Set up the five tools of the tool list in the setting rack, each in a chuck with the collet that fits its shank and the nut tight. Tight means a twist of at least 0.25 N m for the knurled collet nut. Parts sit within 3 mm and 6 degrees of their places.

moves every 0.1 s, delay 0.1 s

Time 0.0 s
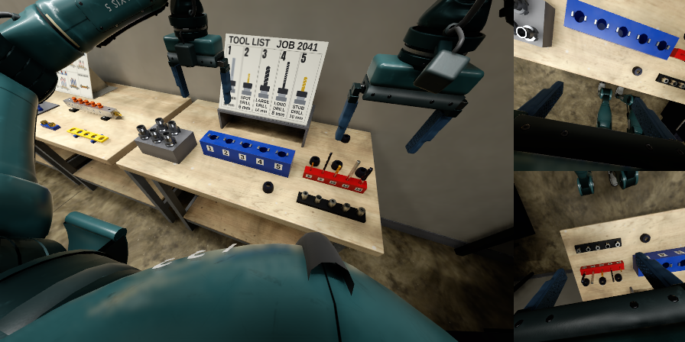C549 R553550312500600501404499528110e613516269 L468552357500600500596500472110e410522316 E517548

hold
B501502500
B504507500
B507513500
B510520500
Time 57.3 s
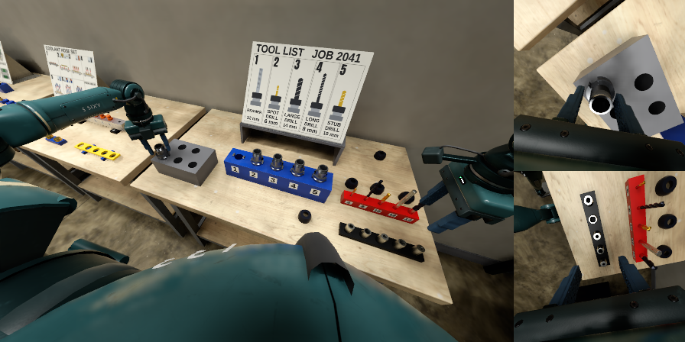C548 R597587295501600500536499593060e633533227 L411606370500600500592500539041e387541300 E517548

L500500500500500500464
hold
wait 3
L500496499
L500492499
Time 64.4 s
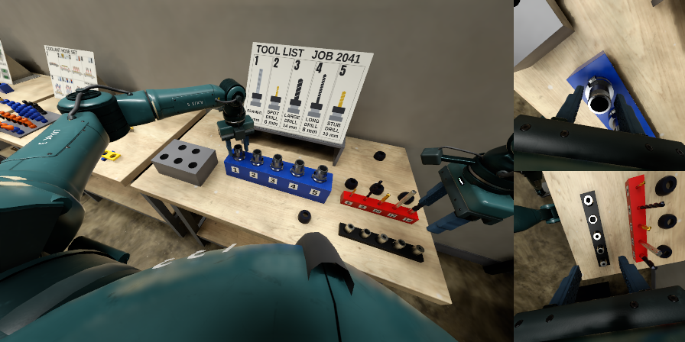C548 R594590298501600500535499594060e631535230 L480607370500600500592500540050e420546327 E517548

L500480500
L498471500
L496465498
L491463494
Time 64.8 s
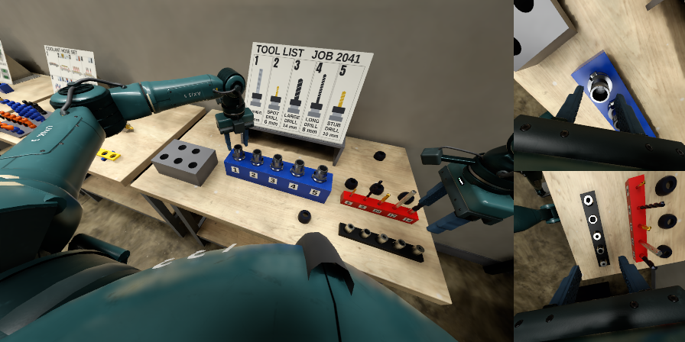C548 R594590298501600500535499594060e631535230 L480599369500600500592500540050e419543327 E517548

L485464490
L481467488
L480471488
L483476490
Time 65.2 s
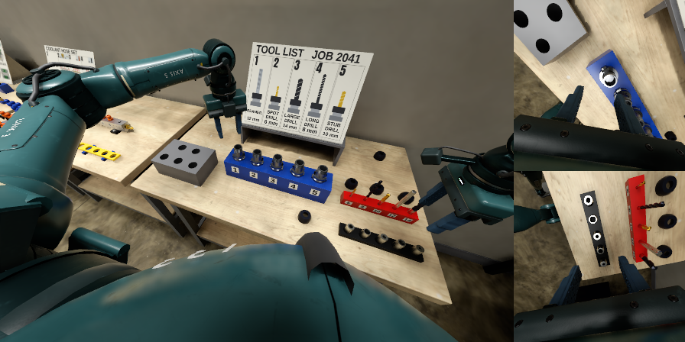C548 R594590298501600500535499594060e631535230 L473582365500600500592500540050e410536323 E517548

L486481492
L491487494
L494492496
L497496498
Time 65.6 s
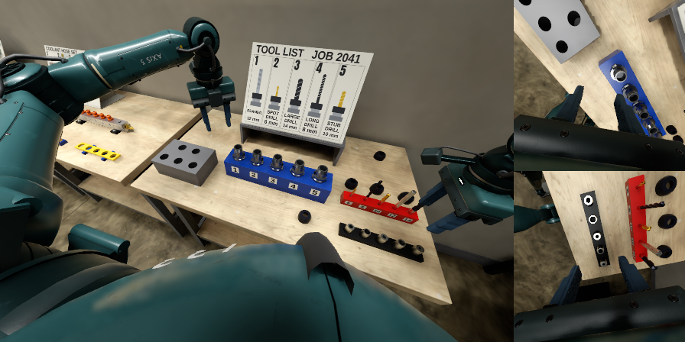C548 R594590298501600500535499594060e631535230 L468575362500600500592500540050e406534321 E517548

hold
hold
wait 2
R501500499 B500500502
R502500497500501500500 B500500503
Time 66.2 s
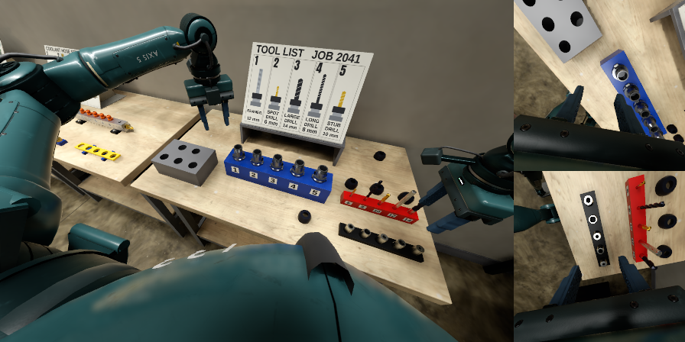C548 R594590298501600500535499594060e631535230 L467574362500600500592500540050e406534321 E517548

R503500496 B500500505
R503500495500501500500 B500500507
R504500494500502500500 B500500509
R505500493500502500500 B500500510
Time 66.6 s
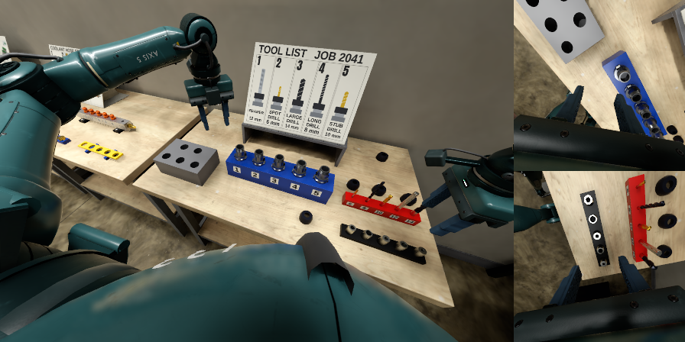C548 R595590296501600500536499593060e631536229 L466574361500600500592500540050e405534320 E517548

R506500492500502500500 B500500511
R506500491500503500500 B500500513
R506500490500503500500 B500500514
R507500489500503500500 B500500516
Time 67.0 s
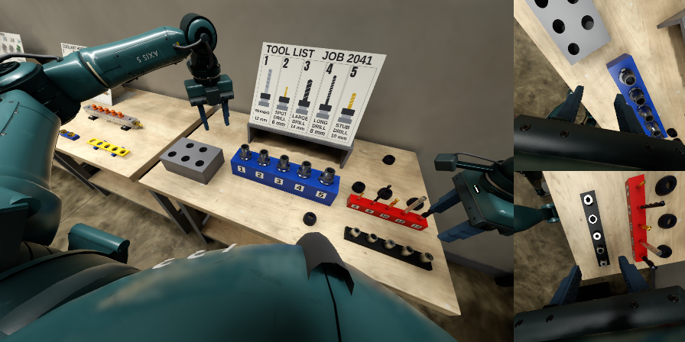C548 R597590293501600501539499592060e631536225 L466574361500600500591500541050e405534319 E517548

R508500488500503500500 B500500517
R508500487500504500500 B500500518
R508500486500504500500 B500500519
R508500485500504500500 B500500521
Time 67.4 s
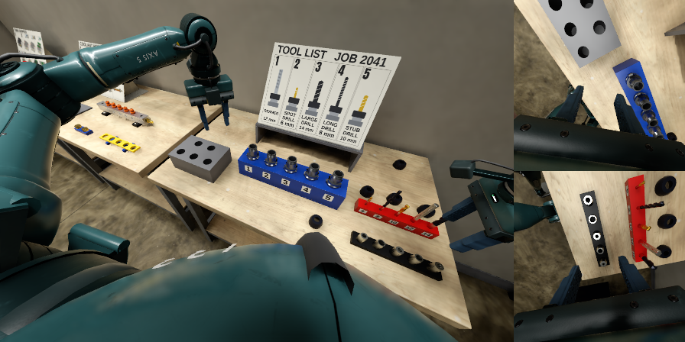C549 R605589286501600501544499590060e636536215 L470573359500600500591500541050e408533316 E517548

R508500484499504500500 B500500522
R508500483499504500500 B500500522
R509500483500505500500 B500500522
R509500482500505500500 B500500523
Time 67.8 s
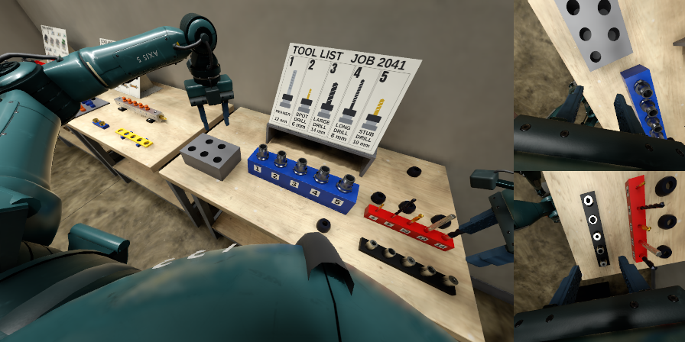C549 R609589279501600500549499587060e635537207 L469573359500600500591500541050e408533316 E517548

R508500481500505500500 B500500524
R508500481500504500500 B500500524
R508500481500504500500 B500500524
R508500481500505500500 B500500525
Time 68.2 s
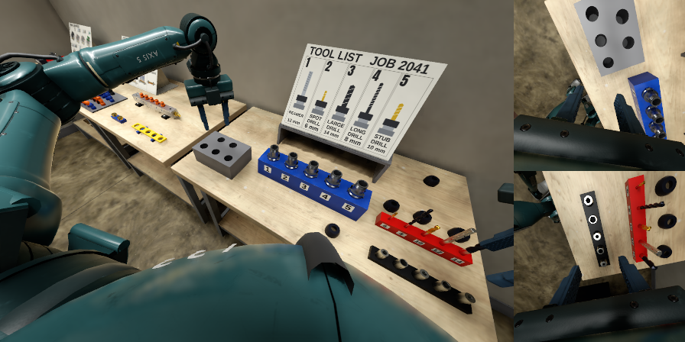C549 R613589274501600501554499584060e633538201 L469573362500600500591500542050e408532319 E517548

R507500481500505500500 B500500525
R506500481499505500500 B500500524
R506500481499505500500 B500500524
R506500481500505500500 B500500524
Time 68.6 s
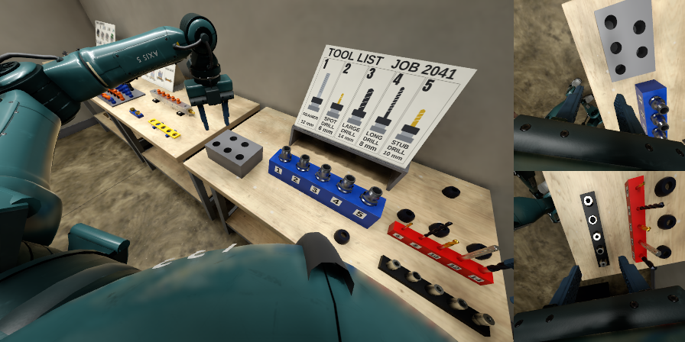C549 R613589266501600500561500579060e627539191 L466574361500600500591500542050e405533319 E517548

R506500481500505500500e489506479 B500500524
R505500482500504500500 B500500523
R504500482500504500500 B500500522
R504500483500504500500 B500500521
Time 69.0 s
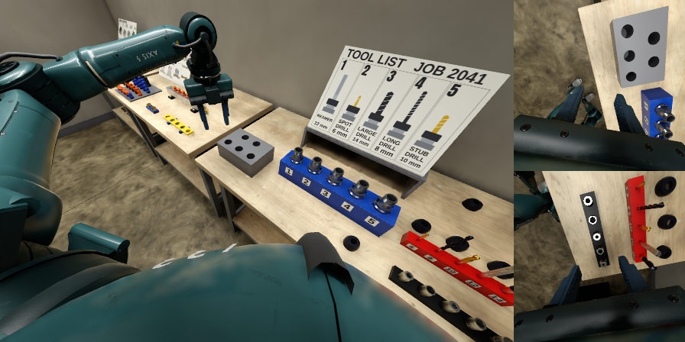C548 R620585256501600500566499575060e627537180 L471570359500600500591500541050e411529318 E517548

R504500483500504500500 B500500520
R504500484500504500500 B500500519
R503500485499504500500 B500500518
R502500486499503500500e490505488 B500500517
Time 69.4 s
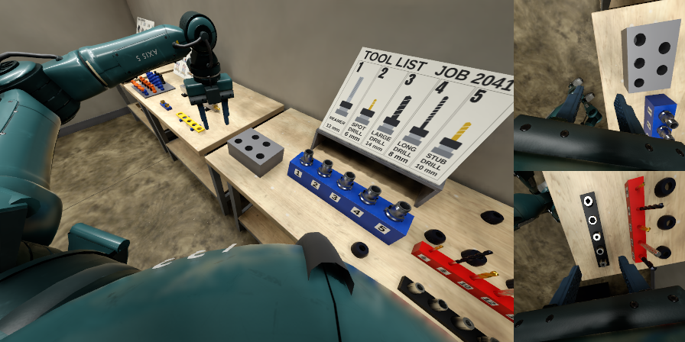C549 R617589246501600500571499570060e616541170 L467573358500600500591500541050e406533317 E517548

R502500488500503500500 B500500516
R502501489500503500500 B500500514
R501501489500503500500 B500500512
R501500491 B500500511
